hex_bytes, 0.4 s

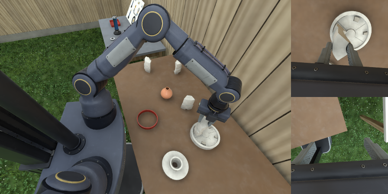R 128 426 -207, 0 100 0, 8 0 -100, 110. L 266 546 281, 0 100 0, 89 0 -45, 35. Base. Camera 681, -1 79 62, 100 2 0

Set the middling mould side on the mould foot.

8008008008008008000008087FE83780380180EBD4800800800
